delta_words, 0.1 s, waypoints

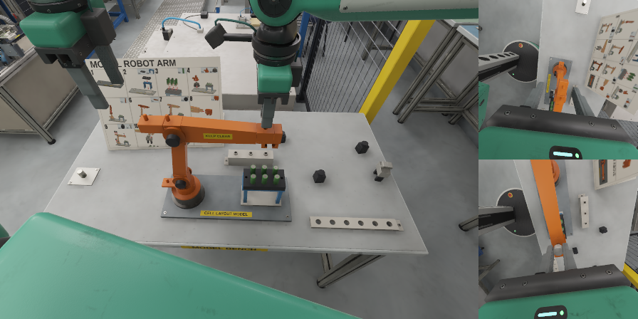R 54 295 335, 0 100 0, 3 0 100, 18. L -219 222 322, 0 100 0, 4 0 100, 58. Base. Head 17 52. Camera 624, 0 79 61, 100 0 0

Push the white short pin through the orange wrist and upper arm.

R right 1 down 6 near 1 tipleft 1 close 18 L right 0 tipaway 0 B500500500 E499500
